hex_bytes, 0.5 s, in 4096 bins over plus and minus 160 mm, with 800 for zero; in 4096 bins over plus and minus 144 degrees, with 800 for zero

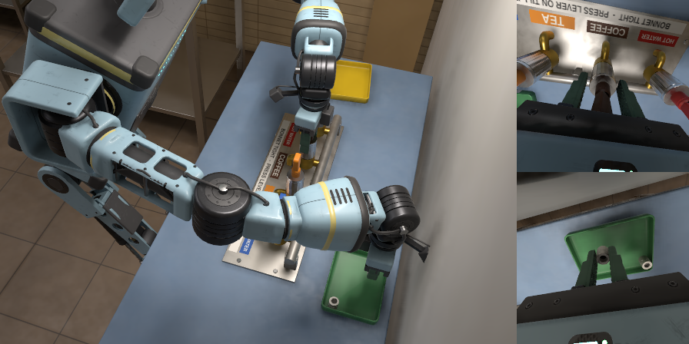R 245 965 532, 0 100 0, -32 0 -95, 19. L 124 907 843, -1 100 0, 38 0 92, 48. Base. Camera 1033, 0 77 63, 100 0 0

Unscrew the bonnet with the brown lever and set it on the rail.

800800800800800800E9E8067FE8048018027D2BCC800800800
